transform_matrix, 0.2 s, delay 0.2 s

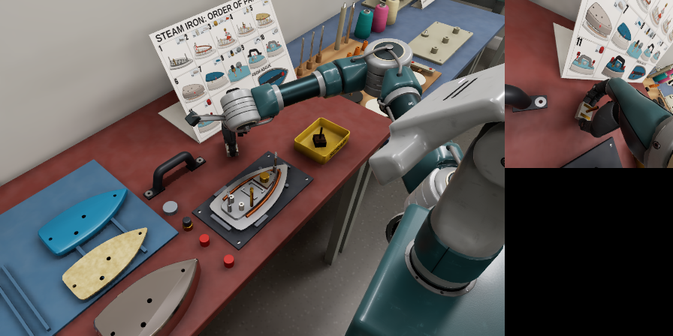R 565 -268 24, 0 0 -100, 68 -74 -1, 31, tips 15 23 124, 24 69 125, 6 69 125, -10 41 57, -22 40 52. Base. Camera 113 308 707, 38 -57 -72, -83 -56 0
matrix: 0.737 0.676 -0.003 0.565 0.676 -0.737 0.004 -0.268 0.000 -0.006 -1.000 0.024; gripper: 0.031; thumb: 0.015 0.023 0.124; index: 0.024 0.069 0.125; middle: 0.006 0.069 0.125; ring: -0.010 0.041 0.057; little: -0.022 0.040 0.052
base: 0.000 0.000 0.000

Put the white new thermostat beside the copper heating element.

matrix: 0.731 0.683 0.001 0.564 0.683 -0.731 -0.001 -0.268 0.000 0.002 -1.000 0.050; gripper: 0.016; thumb: 0.016 0.039 0.120; index: 0.023 0.061 0.124; middle: 0.006 0.062 0.123; ring: -0.011 0.042 0.056; little: -0.021 0.041 0.051
